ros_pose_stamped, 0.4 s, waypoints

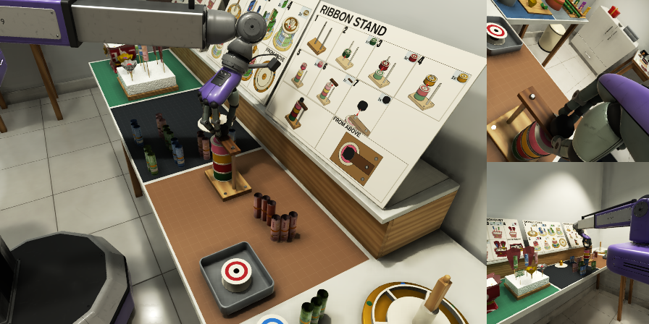R 646 -290 160, 0 0 -100, -91 -42 0, 25, tips 15 27 122, 24 67 123, 6 67 123, -8 28 64, -17 31 57. Base. Camera 444 -988 616, 27 74 -61, 94 -35 0
pose: {position: {x: 0.6456, y: -0.2901, z: 0.1600}, orientation: {x: 0.844, y: -0.537, z: -0.001, w: 0.000}}
gripper: {position: 0.0252}
thumb: {thumb_x: 0.0146, thumb_y: 0.0270, thumb_z: 0.1221}
index: {index_x: 0.0237, index_y: 0.0675, index_z: 0.1233}
middle: {middle_x: 0.0059, middle_y: 0.0671, middle_z: 0.1228}
ring: {ring_x: -0.0079, ring_y: 0.0282, ring_z: 0.0643}
little: {little_x: -0.0172, little_y: 0.0313, little_z: 0.0566}
base: {forward: 0.0000, left: 0.0000, turn_left: 0.000}

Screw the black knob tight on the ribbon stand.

pose: {position: {x: 0.6458, y: -0.2909, z: 0.1596}, orientation: {x: 0.866, y: -0.499, z: -0.002, w: 0.001}}
gripper: {position: 0.0292}
thumb: {thumb_x: 0.0139, thumb_y: 0.0254, thumb_z: 0.1221}
index: {index_x: 0.0238, index_y: 0.0693, index_z: 0.1234}
middle: {middle_x: 0.0065, middle_y: 0.0686, middle_z: 0.1230}
ring: {ring_x: -0.0079, ring_y: 0.0276, ring_z: 0.0638}
little: {little_x: -0.0166, little_y: 0.0311, little_z: 0.0578}
base: {forward: 0.0000, left: -0.0001, turn_left: 0.000}
